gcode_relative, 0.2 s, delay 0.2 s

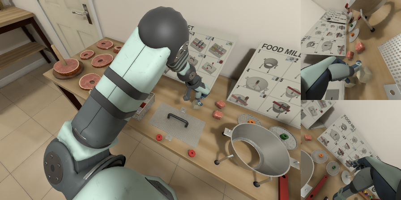R 501 -288 257, 0 0 -100, 100 0 0, 81, tips 13 -10 103, 18 89 104, 3 89 105, -11 90 102. L 564 98 53, 11 8 -99, -61 79 0, 0, tips 49 -48 91, 17 -32 57, 4 -32 58, -10 -40 98. Base. Head 38 52. Camera 113 45 547, 48 38 -79, 61 -79 0

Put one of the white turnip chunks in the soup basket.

T2 G91 G1 X0.2 Y0.0 Z-16.5 A0.0 B0.1 C-0.5 S0.0
T2 M100 (thumb) 0.0 1.0 0.0
